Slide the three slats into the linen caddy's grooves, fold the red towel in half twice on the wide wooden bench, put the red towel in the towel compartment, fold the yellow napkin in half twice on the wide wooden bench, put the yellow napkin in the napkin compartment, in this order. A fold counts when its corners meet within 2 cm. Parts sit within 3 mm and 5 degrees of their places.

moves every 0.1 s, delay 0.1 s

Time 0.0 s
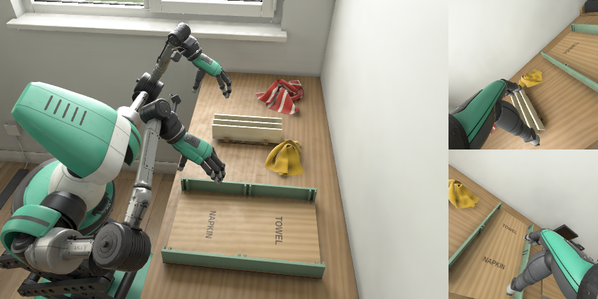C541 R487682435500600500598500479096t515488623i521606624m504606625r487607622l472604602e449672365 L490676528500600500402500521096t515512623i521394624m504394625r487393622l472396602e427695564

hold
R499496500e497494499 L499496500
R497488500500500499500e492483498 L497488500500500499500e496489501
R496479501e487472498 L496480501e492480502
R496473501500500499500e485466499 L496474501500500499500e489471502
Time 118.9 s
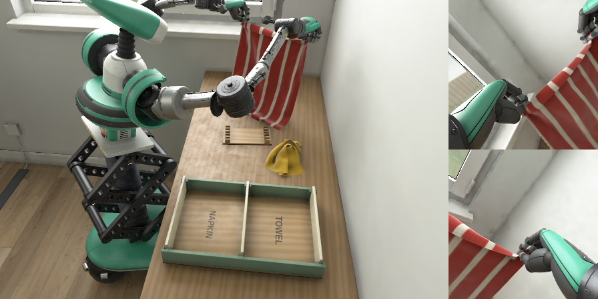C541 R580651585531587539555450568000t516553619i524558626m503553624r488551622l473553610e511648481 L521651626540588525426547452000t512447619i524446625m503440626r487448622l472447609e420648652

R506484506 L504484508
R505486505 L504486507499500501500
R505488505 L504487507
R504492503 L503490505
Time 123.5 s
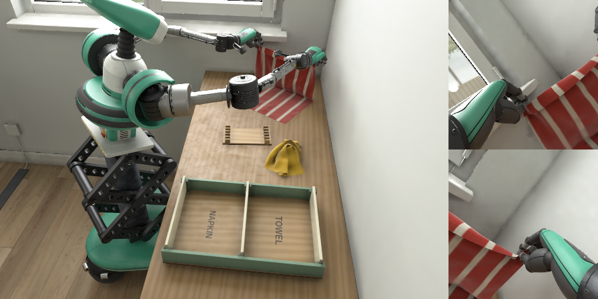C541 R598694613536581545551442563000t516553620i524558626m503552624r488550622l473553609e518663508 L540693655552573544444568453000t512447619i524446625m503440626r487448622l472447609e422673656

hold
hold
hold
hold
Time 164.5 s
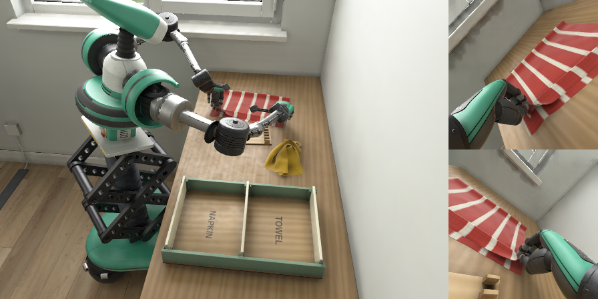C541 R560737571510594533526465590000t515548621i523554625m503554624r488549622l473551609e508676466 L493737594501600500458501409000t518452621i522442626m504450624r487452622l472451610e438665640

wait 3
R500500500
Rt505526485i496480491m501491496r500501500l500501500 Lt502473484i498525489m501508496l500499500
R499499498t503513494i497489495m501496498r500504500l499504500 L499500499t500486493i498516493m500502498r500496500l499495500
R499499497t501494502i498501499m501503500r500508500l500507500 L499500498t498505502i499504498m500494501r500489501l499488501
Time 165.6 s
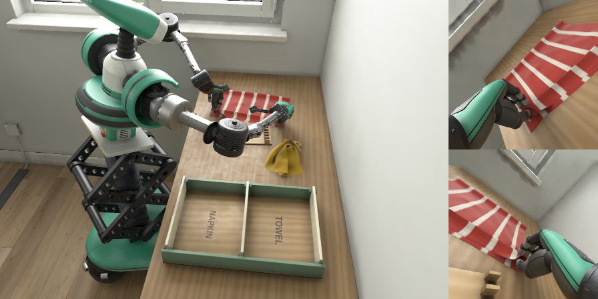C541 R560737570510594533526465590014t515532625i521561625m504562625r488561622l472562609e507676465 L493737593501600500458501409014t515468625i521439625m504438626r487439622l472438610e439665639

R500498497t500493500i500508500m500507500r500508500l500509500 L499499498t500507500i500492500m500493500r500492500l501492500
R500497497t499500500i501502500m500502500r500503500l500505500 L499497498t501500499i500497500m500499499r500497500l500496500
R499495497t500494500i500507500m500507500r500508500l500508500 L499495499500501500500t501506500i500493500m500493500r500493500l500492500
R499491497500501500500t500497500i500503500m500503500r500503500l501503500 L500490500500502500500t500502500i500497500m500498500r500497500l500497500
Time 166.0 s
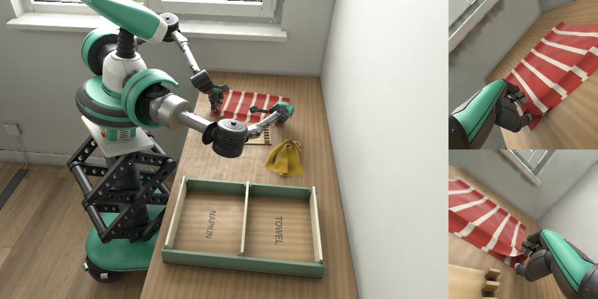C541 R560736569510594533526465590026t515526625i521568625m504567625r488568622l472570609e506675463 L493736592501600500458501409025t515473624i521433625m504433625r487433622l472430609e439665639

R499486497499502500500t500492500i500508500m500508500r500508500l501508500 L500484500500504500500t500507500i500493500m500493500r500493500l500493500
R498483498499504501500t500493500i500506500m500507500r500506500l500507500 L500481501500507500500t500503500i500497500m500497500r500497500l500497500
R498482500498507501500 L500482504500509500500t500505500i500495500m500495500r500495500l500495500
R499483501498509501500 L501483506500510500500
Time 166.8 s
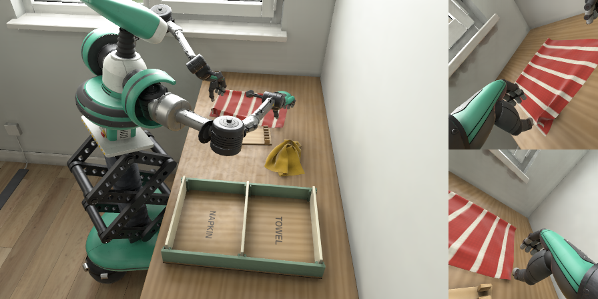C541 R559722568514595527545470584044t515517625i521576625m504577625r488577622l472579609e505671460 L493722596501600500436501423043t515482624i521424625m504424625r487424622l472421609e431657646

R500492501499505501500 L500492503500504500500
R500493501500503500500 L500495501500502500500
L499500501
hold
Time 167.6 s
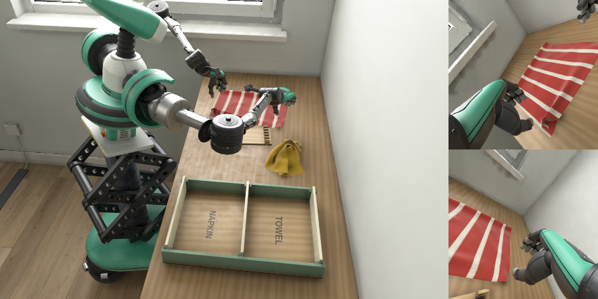C541 R560720569515595526549470582044t515517625i521576625m504577625r488577622l472579609e505669461 L494720596501600501434501425043t515482624i521424625m504424625r487424622l472421609e430655647

L499512496503500497500
L498516496504500496500
L498518496505500496500
L498517497505500496500
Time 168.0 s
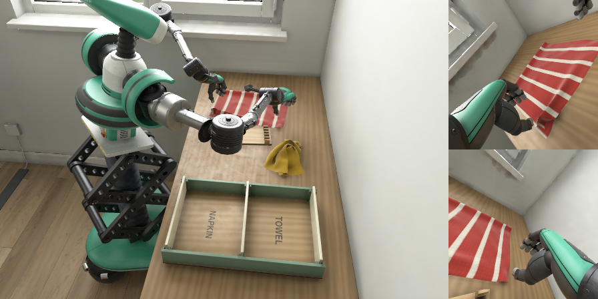C541 R560720569515595526549470582044t515517625i521576625m504577625r488577622l472579609e505669461 L493727595506600507434509425043t515482624i521424625m504424625r487424622l472421609e433658644

L498514497504500496500
L498510498503500497500
L499507498
L500505499
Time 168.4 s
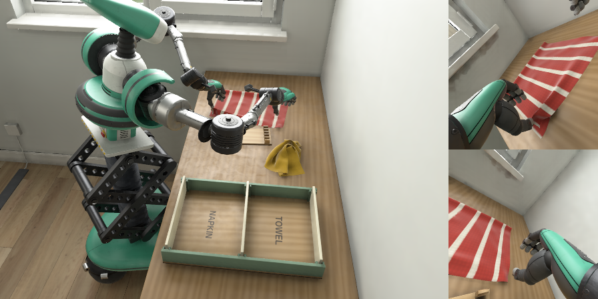C541 R560720569515595526549470582044t515517625i521576625m504577625r488577622l472579609e505669461 L493732594510599511435515426043t515482624i521424625m504424625r487424622l472421609e436660642

L501506500
L501507500
L500508500
L499508501
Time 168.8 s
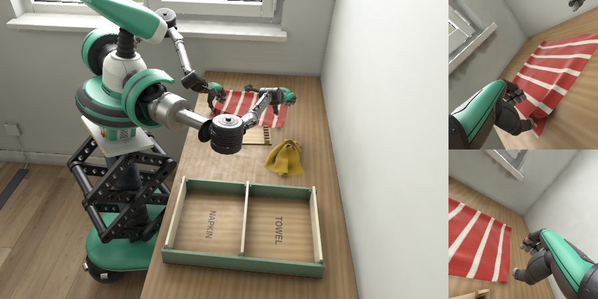C541 R560720569515595526549470582044t515517625i521576625m504577625r488577622l472579609e505669461 L493735594510599511435515426043t515482624i521424625m504424625r487424622l472421609e436662642

L499508501
L500507500
L500506500
L500505500
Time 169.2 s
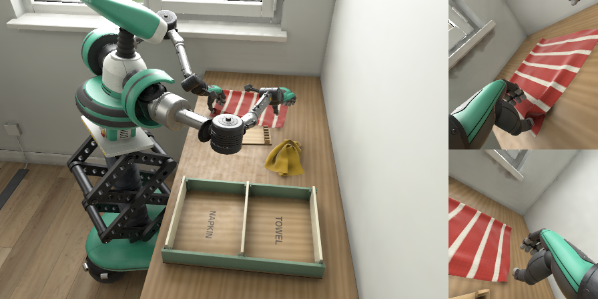C541 R560720569515595526549470582044t515517625i521576625m504577625r488577622l472579609e505669461 L493739594510599511435515426043t515482624i521424625m504424625r487424622l472421609e437664642

L500500500
L500494500
L499487501e498490501
L499482501500501500500
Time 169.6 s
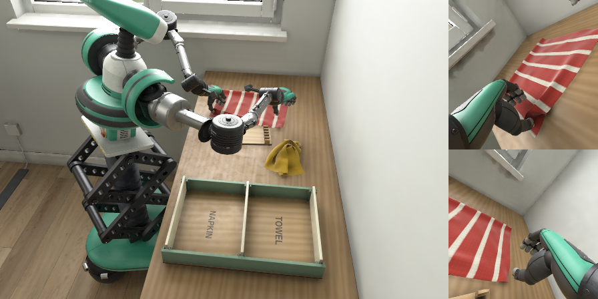C541 R560720568515595526549470582044t515517625i521576625m504577625r488577622l472579609e505669461 L493735594510599511434515426043t515482624i521424625m504424625r487424622l472421609e436662642

L501480502500503500500
L503480504499504501500
L503480505498505502500
L503481504498506502500
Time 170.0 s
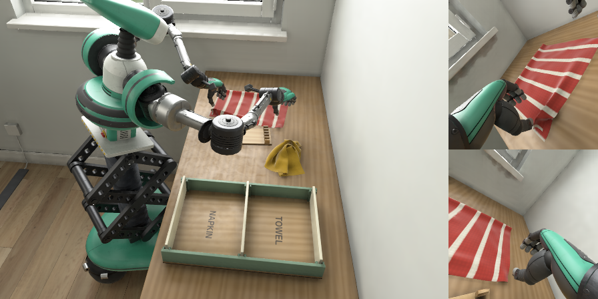C541 R560720569515595526549470582044t515517625i521576625m504577625r488577622l472579609e505670460 L494727596509599509429513430043t515482624i521424625m504424625r487424622l472421609e433658645

L504481504499506501500
L503481504499506501500e489488506
L503485504499505501500
L502491502
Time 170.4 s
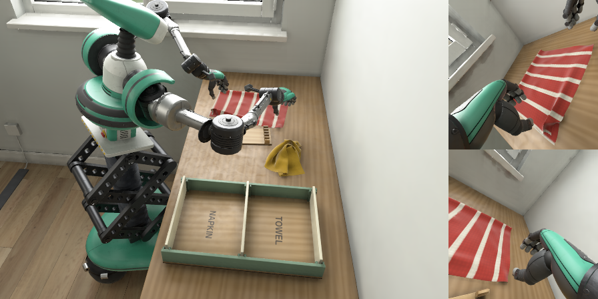C541 R560720569515595526549470582044t515517625i521576625m504577625r488577622l472579609e505669461 L495720597508599507424511436043t515482624i521424625m504424625r487424622l472421609e428653648

L501497501
hold
L500499500
hold
L499499500500501500500
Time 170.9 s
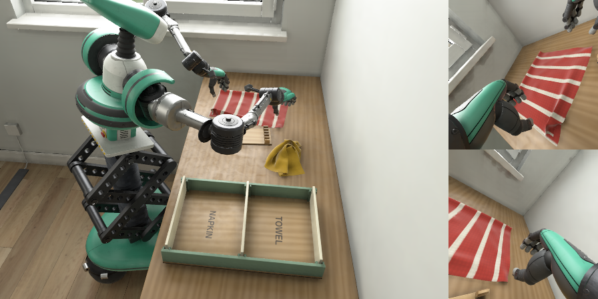C541 R560720569515595526549470582044t515517625i521576625m504577625r488577622l472579609e505669461 L496719598508599507424511436043t515482624i521424625m504424625r487424622l472421609e427653648

hold
L500501500500500500500l500501500
L500503499500499500500
L498507498499498501500t500497500i500501500m500501500r500501500l500502500
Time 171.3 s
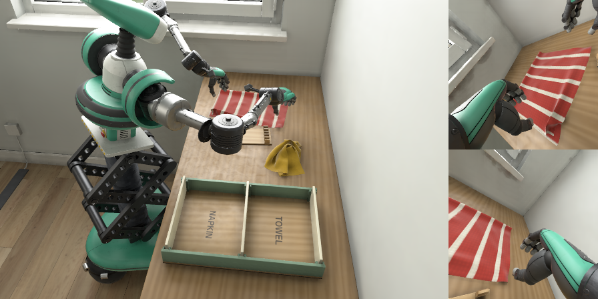C541 R560720569515595526549470582044t515517625i521576625m504577625r488577622l472579609e505669461 L496720597508599507424511436043t515482624i521424625m504424625r487424622l472422609e428654648

L497511497499498502500t501493499i500503500m500502500
L497514496498497502500t500499500i500501500m500501500r500503500l500503500
L497514495498497501500t501493499i500504500m500503500
L496514495499497501500t500500501i500502500r500503500l500501500
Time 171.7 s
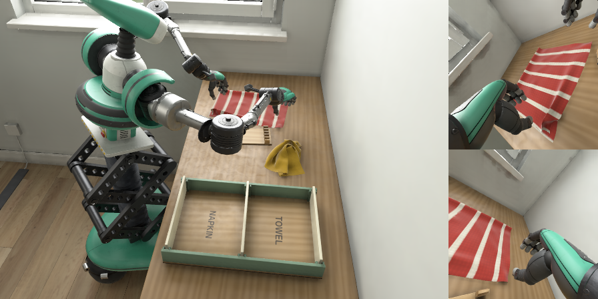C541 R560720569515595526549470582044t515517625i521576625m504577625r488577622l472579609e505669461 L494725596506600504426507433037t515478624i521426625m504426625r487426622l472425609e430657647

L497514496499497502500t500497500m500501500l500502500
L498514496498497502500t500490498i500506499m500504499r500503500l500503500e506505496
L497515495498497501500t500499500i500501500m500501500
L497514496499498501500t500495499i500503500m500502500
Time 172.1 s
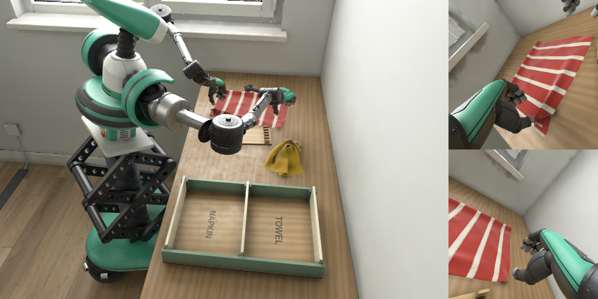C541 R560720568515595526549470582044t515517625i521576625m504577625r488577622l472579609e505670460 L493731594503600503429504430027t515472623i521431625m504429625r487429622l472427609e433660646

L498514497t500505501i500499500m500501500
L498514499m500502500
L499515499
R500500501 L500512500
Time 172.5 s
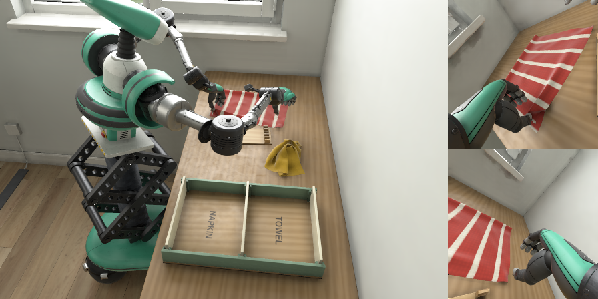C541 R560720568515595526549470582044t515517625i521576625m504577625r488577622l472579609e505670460 L492738593502600502430503429029t515475624i521431625m504431625r487430622l472428609e434664645

L500508500
L500505500
L499502500
hold
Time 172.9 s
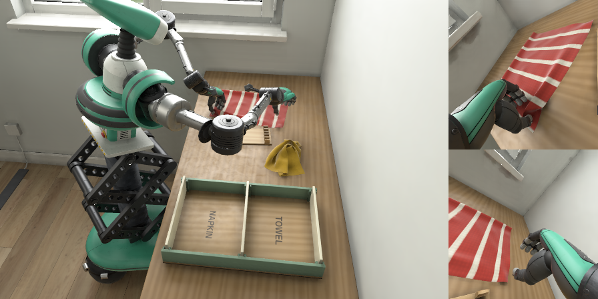C541 R560720569515595526549470582044t515517625i521576625m504577625r488577622l472579609e505670461 L493740593503600502430503429029t515475624i521430625m504431625r487430622l472428609e434665645

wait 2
L499502500t500504500i500498500m500498500r500499500l500499500
L499502499t500506501i500497501m500496501r500497500l500497500
L498502498t500507501m500496500
L498501498t500509501i500497500m500497500r500497500l500497500
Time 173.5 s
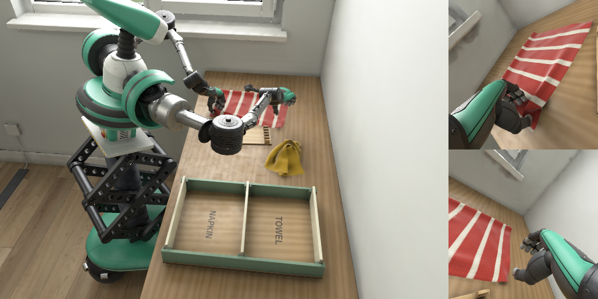C541 R560720569515595526549470582044t515517625i521576625m504577625r488577622l472579609e505670461 L492740592503600502430503429033t515476624i521428626m504428626r487427622l472425609e434665645

L497501498t500510501i500498500m500497500r500497500l500497500
Lt500510501m500499500r500498500l500498500
L497502499t500511500i500497500m500497500r500497500l500497500
L497502498
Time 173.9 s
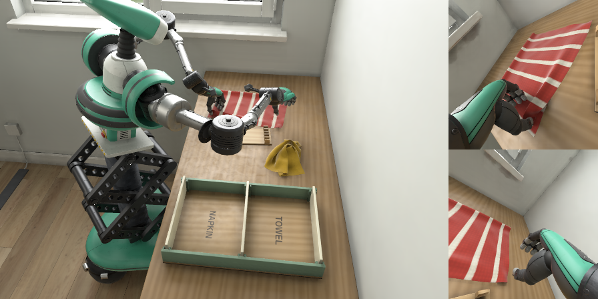C541 R560720569515595526549470582044t515517625i521576625m504577625r488577622l472579609e505670461 L492740592503600502430503429042t515482625i521425625m504425625r487425622l472422610e435665645

Lt500510500i500496500m500496500r500496500l500497500
L498502498t501508500l500497500
L497502498t501508500i500496500m500497500r500496500l500496500
L497501498m500498500
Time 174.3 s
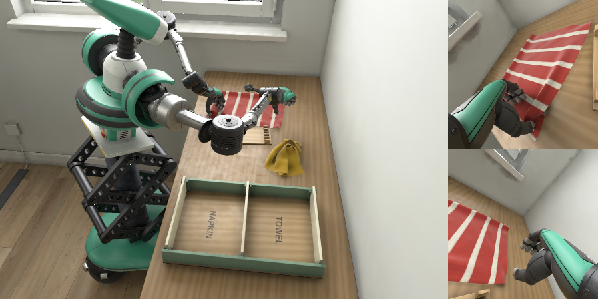C541 R560720569515595526549470582044t515517625i521576625m504577625r488577622l472579609e505670461 L491740591502600502430503429053t515489624i521421625m504421625r487421622l472418610e435665644

hold
Lt501503500m500499500
Lt501501500
Lt501500500
Lt501499500
L499499500t501498501
L499495500t501498501e500494499
L499488500t501497501
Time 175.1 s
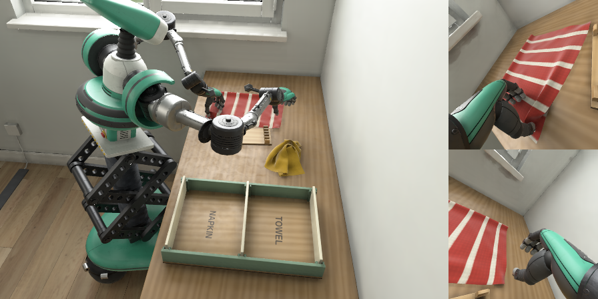C541 R560720569515595526549470582044t515517625i521576625m504577625r488577622l472579609e505670461 L491740591502600502430503429056t515490624i521419625m504420625r487419622l472417610e435664644

L500482499t500498500i500501500m500501500r500501500l500501500
L503480502t500498500i500502500r500505500l500505500
L505481505501501499500t500492499i500505500m500503500r500506500l500506500
L506483507502503498500t499497500i500501500m500501500r500501500l500500499
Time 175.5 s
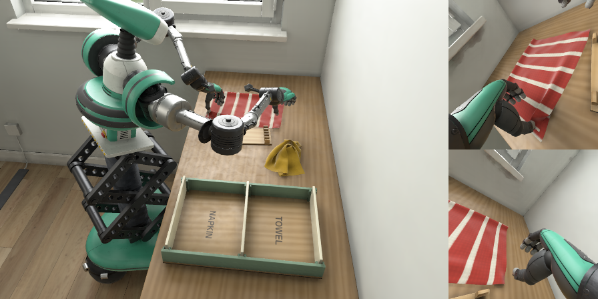C541 R560720569515595526549470582044t515517625i521576625m504577625r488577622l472579609e505670461 L491733592503600502430503429052t516488625i521421625m504420625r487422622l472420610e433660645

L507484508502504498500t500494499i500503500m500502500r500499500l500499500
L508484509501503498500t499501500i500499500l500498500e493489503
L509483509501503498500t499500500i500501500r500501500l500501500
L509483509502503498500m500501500r500501500
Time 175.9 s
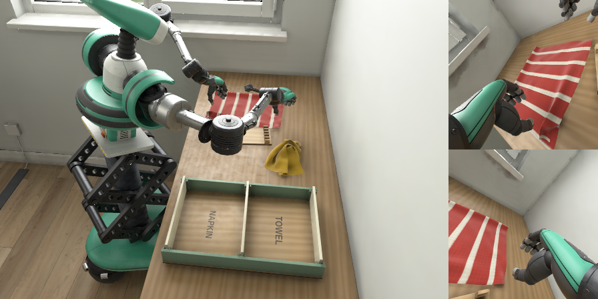C541 R560720569515595526549470582044t515517625i521576625m504577625r488577622l472579609e505670461 L495725595506600504426507433045t515483624i521423625m504423625r487422622l472420609e430656647

L507485508502503499500t500499500
L505488507501502499500
L503493505501502499500
L502497502
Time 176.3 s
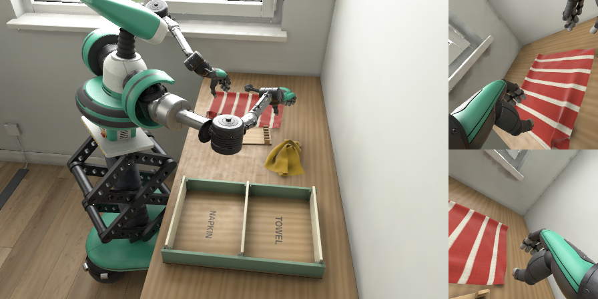C541 R560720569515595526549470582044t515517625i521576625m504577625r488577622l472579609e505670461 L498720599508599506424510436044t515483624i521423625m504423625r487423622l472421609e427654649

hold
hold
hold
L498501499499499500500i500501500m500501500r500501500l500501500
L496504497499498500500t500498500i500503500m500503500r500502500l500502500
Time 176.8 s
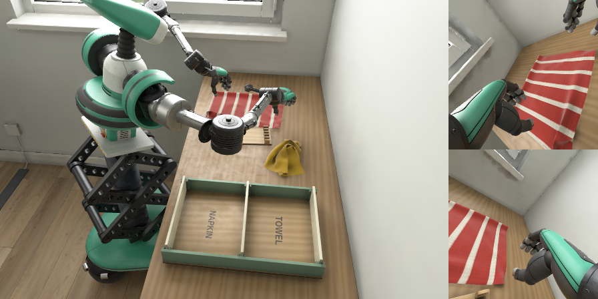C541 R560720569515595526549470582044t515517625i521576625m504577625r488577622l472579609e505670461 L498719599508599507424511436044t515483624i521423625m504423625r487423622l472421609e428654649

L494508494499496501500t500495500m500501500
L492511492499494502500t500498500m500502500r500503500l500502500
L491511491498494502500t500496500i500502500l500502500
L491511490498494502500t501490498i500506499m500504499r500504500l500504500
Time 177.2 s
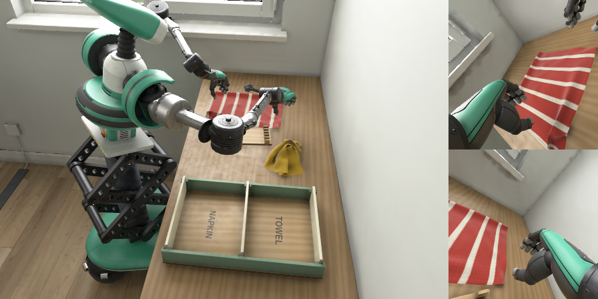C541 R560720569515595526549470582044t515517625i521576625m504577625r488577622l472579609e505670461 L495724595506600505428507430038t515479624i521426625m504426625r487426622l472424609e430657647

L491511491498494502500t500499500i500501500m500501500e509504492
L492510491498494502500t500493499i500504500m500503500r500503500l500504500
L492510491498494502500t499502501i500500501l500502500
L491511490498494502500t500498500i500502500m500501500r500503500l500503500
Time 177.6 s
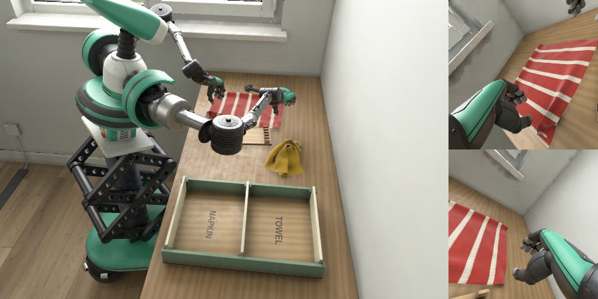C541 R560720569515595526549470582044t515517625i521576625m504577625r488577622l472579609e505670461 L491728591503600502435503424028t515473624i521430625m504429625r487430622l472428609e434659644

L491512490499494501500t501489497i500507498m500504499
L492512492499495501500t500501500i500501500m500501500
L495514495499497501500t500497500i500503500m500501500
L497516498499498501500t499506502i500498501m500501501
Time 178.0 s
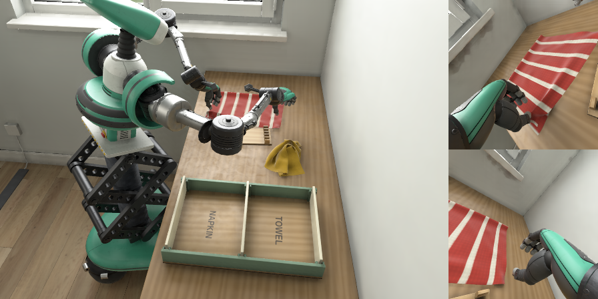C541 R560720569515595526549470582044t515517625i521576625m504577625r488577622l472579609e505670461 L488733588501600500440501420022t516469623i521434625m504431625r487432622l472430609e437663641

L499516499t500499500i500501500m500501500
L500516500t500503500i500499500m500502500
L500512500t500502500e502503497
L500507500
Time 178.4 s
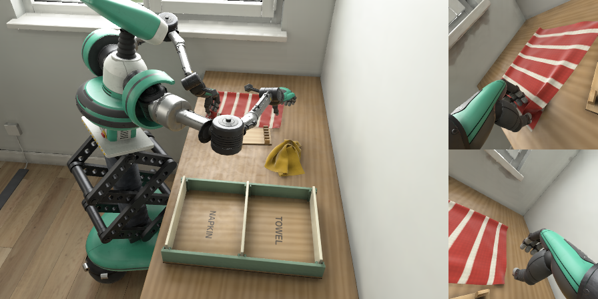C541 R560720569515595526549470582044t515517625i521576625m504577625r488577622l472579609e505670461 L488740588500600500441500419024t515472624i521433625m504432625r487432622l472430609e438666641

hold
Lt500502501
Lt500503501m500500501
Li500498501
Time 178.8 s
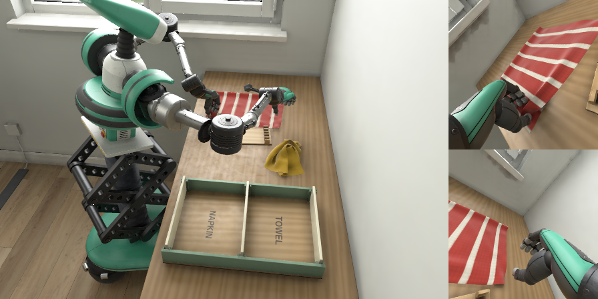C541 R560720569515595526549470582044t515517625i521576625m504577625r488577622l472579609e505670461 L488740588501600500442501419024t515472624i521434625m504433625r487432622l472430609e438666640

Lt501503501
Lt501504501
L499505500t501506501i500496500m500497501r500498500l500498500
L500505500t501507501i500495500m500496501
L500505501t501507501i500494500
L501504502t501510501i500493501m500493501r500497500l500497500
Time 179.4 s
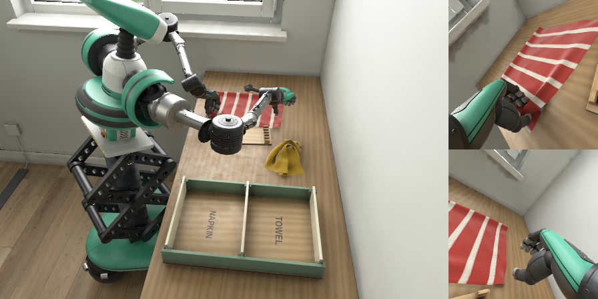C541 R560720569515595526549470582044t515517625i521576625m504577625r488577622l472579609e505670461 L488740588501600500441500419027t514473624i521431625m504433625r487430622l472428609e438666641

L501504502r500498500l500498500
L501504502t502513501i501493501m500490501r500496500l500496500
L501504502t502511501i501494500r500498500l500498500
L501504502t502514500i501491500m500490501r500496500l500496500
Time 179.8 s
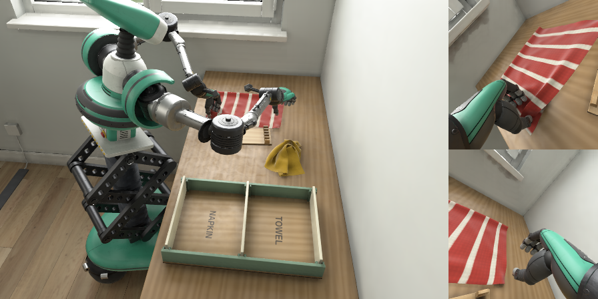C541 R560720569515595526549470582044t515517625i521576625m504577625r488577622l472579609e505670461 L489740589501600500441500419036t515478624i521427626m504427625r487427622l472425609e438666641

L501504502t502511500i500494500m500493501r500498500l500498500
L501504502t502514499i500492499m500491500r500495500l500495500
L501504503t502512499i500493499m500491500l500496500
L500504503t502511499i500493499m500490500r500495500l500495500
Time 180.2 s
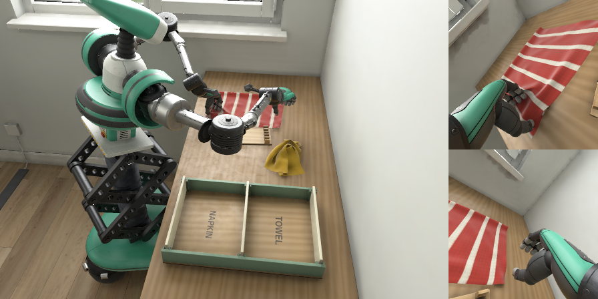C541 R560720569515595526549470582044t515517625i521576625m504577625r488577622l472579609e505670461 L489740590501600500441500419055t516489624i522418625m504420625r487422622l472420609e437666641

L500504503t501505500i500498500m500495500r500499500l500499500
Lt500491501i499506501m500502501r500504500l500504500
Lt500477499i499513500m500507500
Lt501464494i499519498m500510499
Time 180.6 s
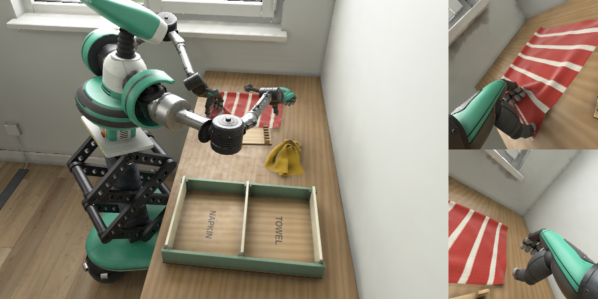C541 R560720569515595526549470582044t515517625i521576625m504577625r488577622l472579609e505670461 L490740590501600500441500419052t516487624i521420625m504420625r487424622l472422609e437666642

Lt502468493i500517498m500509499l500502500
Lt501484496i500512498m500508499r500506500l500506500
Li500508499m500508500r500509500l500509500
Lt499505503i500504500r500509500l500509500
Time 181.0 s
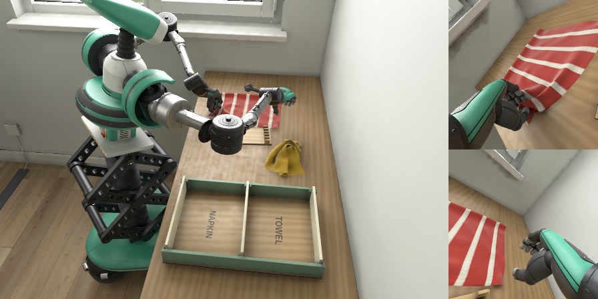C541 R560720569515595526549470582044t515517625i521576625m504577625r488577622l472579609e505670461 L490741591501600500442501419010t517458619i521435623m504431623r487429622l472428609e437666642

Lt499507503i500501501m500503501r500507500l500507500
Lt499509503i500499501r500505500
Lt499507502i500499501m500501501l500504500
Lt499506502r500503500
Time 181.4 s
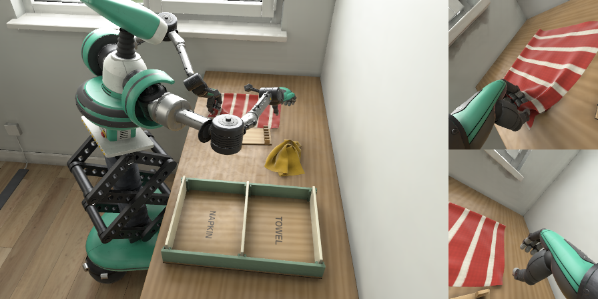C541 R560720569515595526549470582044t515517625i521576625m504577625r488577622l472579609e505670461 L490741591501600500442501419014t516465621i521436624m504434624r487436622l472434609e437666642

Lt499506502i500498501m500500501
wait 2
Ll500501500
L499503499t499505502i500498501
L499501499t499508502i500494501m500496501r500495500l500495501
L499497499i500495501r500493500l500493500
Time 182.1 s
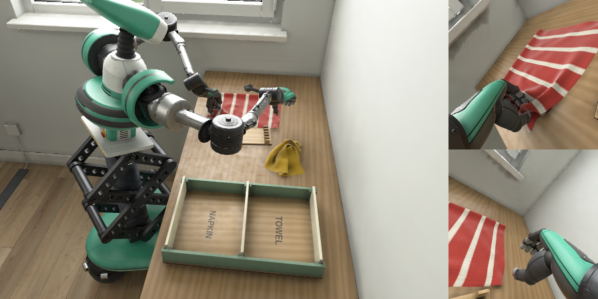C541 R560720569515595526549470582044t515517625i521576625m504577625r488577622l472579609e505670461 L490740590501600500441500419023t515471624i521433625m504433625r487436622l472435610e437666642

L499491499t500513501i500490501m500490501r501490499l499486500
L500485500t500504500i500498500m500498500r500494500l500494499
L500481501500501500500t500506500i500494500m500494500r500492500l500492500
L501480502501502499500t500501500i500499500m500500499r500497500l501499500
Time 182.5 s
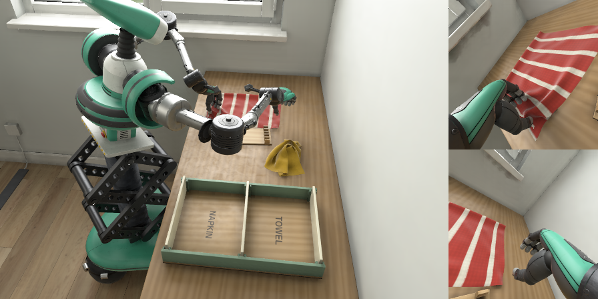C541 R560720569515595526549470582044t515517625i521576625m504577625r488577622l472579609e505670461 L490735590501600500441500419036t515479624i521428626m504428625r487428622l472425609e436663643

L503482505502505499500t500505500i500494500m500495500r500494500l500494500e494486504
L505484507502508498500t500502500i500499500m500499500r500498500l500499500
L506485508503509497500t500503500i500498500m500497501r500497500l500497500
L506484508503509497500t500501500m500499500r500499500l500499500
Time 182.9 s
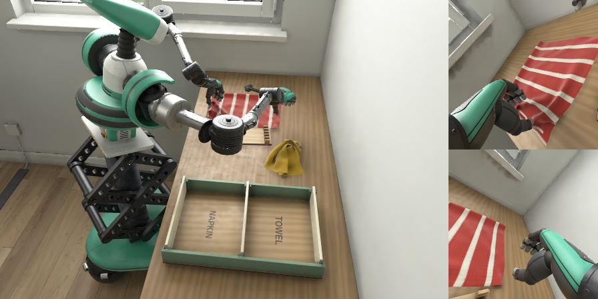C541 R560720569515595526549470582044t515517625i521576625m504577625r488577622l472579609e505670461 L492728593504600503433505426043t515482624i521424626m504424625r487424622l472421609e433658645

L505484508503510498500
L504485507503509498500
L503489505502506498500l500501500
L502494503501504498500
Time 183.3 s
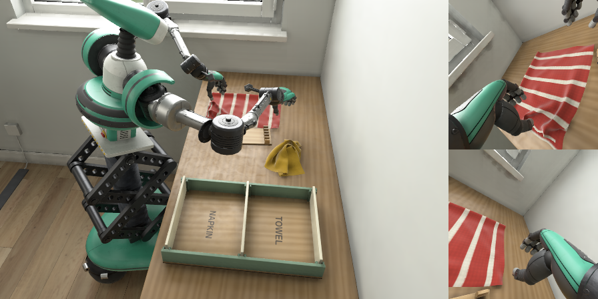C541 R560720569515595526549470582044t515517625i521576625m504577625r488577622l472579609e505670461 L494721596508599506424510435044t515483624i521424626m504423625r487423622l472421609e428655648

L501497502
hold
hold
L499501500
L499501503
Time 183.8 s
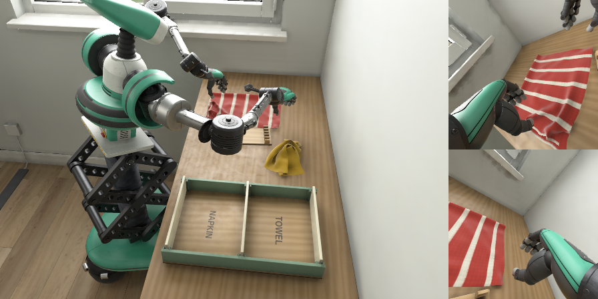C541 R560720569515595526549470582044t515517625i521576625m504577625r488577622l472579609e505670461 L494721597509599507424511436044t515483624i521424626m504423625r487423622l472421609e427654649

L499502507501499499500
L498505514502497498500e495499504
L498507519503496497500
L498507522503495497500
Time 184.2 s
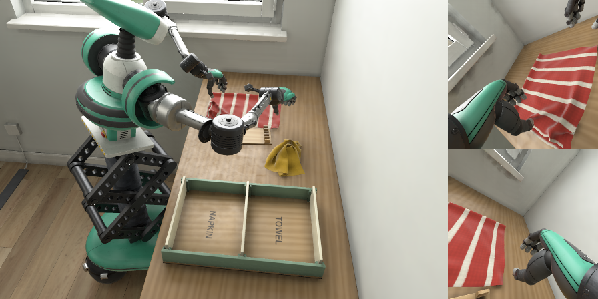C541 R560720569515595526549470582044t515517625i521576625m504577625r488577622l472579609e505670461 L493723603511599510426515434045t515483624i521424626m504423625r487423622l472421609e425655651

L498507522503495497500
L498508522503496497500
L498508522503496497500
L498509522503495497500e493502505
